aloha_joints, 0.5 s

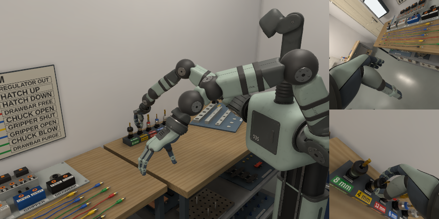R joints 134 37 -36 79 12 -11 23, 408 -690 947, 0 1 -100, 22 -97 -1, 28, tips 13 19 104, 20 59 105, 5 60 105, -8 34 48. L joints 153 1 31 91 32 -25 0, 570 72 1155, 0 0 -100, -100 0 0, 81, tips 13 10 103, 18 -89 104, 3 -89 105, -11 -90 102. Torso joints 742. Base. Camera 799 722 1579, -34 -87 -35, -93 37 -3
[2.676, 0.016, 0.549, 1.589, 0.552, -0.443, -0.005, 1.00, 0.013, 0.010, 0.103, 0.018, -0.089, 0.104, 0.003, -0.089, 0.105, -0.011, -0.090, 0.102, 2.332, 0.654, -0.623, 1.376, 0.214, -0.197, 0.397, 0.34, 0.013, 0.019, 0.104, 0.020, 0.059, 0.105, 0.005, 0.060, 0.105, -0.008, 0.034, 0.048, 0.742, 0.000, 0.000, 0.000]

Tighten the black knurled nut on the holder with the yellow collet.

[2.679, 0.017, 0.551, 1.593, 0.552, -0.442, -0.004, 1.00, 0.013, 0.010, 0.103, 0.018, -0.089, 0.104, 0.003, -0.089, 0.105, -0.011, -0.090, 0.102, 1.850, 0.594, -0.454, 0.739, 0.693, -0.985, 0.987, 0.17, 0.013, 0.022, 0.104, 0.019, 0.056, 0.104, 0.005, 0.057, 0.104, -0.008, 0.035, 0.049, 0.742, 0.000, 0.000, 0.000]
